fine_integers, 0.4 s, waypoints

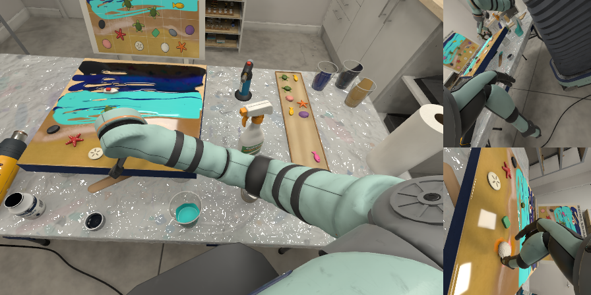R 500 -16 150, 15 -42 -89, 94 34 0, 28, tips 12 11 104, 12 67 105, 6 36 62. L 270 518 101, -7 -3 -100, -41 91 0, 81, tips 13 16 100, 18 -95 101, 3 -95 102. Base. Head -25 50. Camera 118 -30 611, 49 -27 -83, -42 -91 5
49958,-1576,15033,15793,22381,-3721,2771,1245,1139,10446,1245,6699,10541,555,3642,6218,27050,51836,10063,6434,-29998,242,8060,1312,1624,10007,1773,-9511,10101,341,-9512,10248,0,0,0,-4350,8739

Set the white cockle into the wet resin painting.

50208,-2001,13488,17332,21860,-3670,2719,1258,1131,10447,1247,6719,10543,554,3640,6226,27057,51807,10075,6434,-29992,231,8060,1284,1672,9985,1805,-9500,10136,341,-9515,10243,0,-4,0,-4325,8729
